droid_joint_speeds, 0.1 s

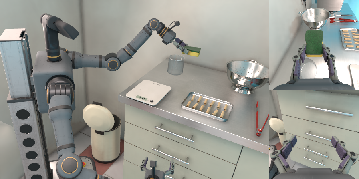R joints -5 57 69 149 -78 67, 481 -389 719, 49 87 -7, 87 -48 13, 106. L joints 79 -7 60 22 -83 159, 768 50 1084, 72 -48 -51, -57 -82 -3, 47. Torso joints 485. Camera 123 -1144 1543, 25 84 -49, 96 -26 5

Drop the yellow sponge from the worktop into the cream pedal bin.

[0.00, 0.00, 0.00, 0.00, 0.00, 0.00, 0.00, 0.00, 0.00, 0.00, 0.00, 0.00, 0.00, 0.57, 0.000]
